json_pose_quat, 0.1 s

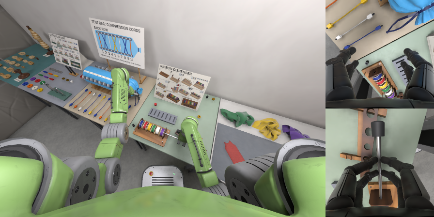R 328 -135 56, 0 0 -100, -92 40 0, 3, tips 18 -10 144, 18 9 144, -18 9 144, -18 -10 144. L 585 244 169, 7 5 -100, 60 -80 0, 110, tips 18 63 147, 18 -63 147, -18 -62 147, -18 63 147. Base. Head 0 57. Camera 103 0 818, 54 0 -84, 0 -100 0
{"right": {"position": [0.328, -0.135, 0.056], "rotation": [0.000, -0.549, 0.836, 0.003], "gripper": 0.003, "thumb": [0.018, -0.010, 0.144], "index": [0.018, 0.009, 0.144], "middle": [-0.018, 0.009, 0.144], "ring": [-0.018, -0.010, 0.144]}, "left": {"position": [0.585, 0.244, 0.169], "rotation": [0.015, -0.947, -0.318, -0.042], "gripper": 0.110, "thumb": [0.018, 0.063, 0.147], "index": [0.018, -0.063, 0.147], "middle": [-0.018, -0.062, 0.147], "ring": [-0.018, 0.063, 0.147]}, "base": [0.000, 0.000, 0.000], "head": [0.002, 0.999]}

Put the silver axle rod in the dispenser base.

{"right": {"position": [0.332, -0.128, 0.057], "gripper": 0.000, "thumb": [0.018, 0.014, 0.130], "index": [0.018, -0.024, 0.122], "middle": [-0.018, -0.024, 0.122], "ring": [-0.018, 0.026, 0.120]}, "head": [-0.001, 0.999]}
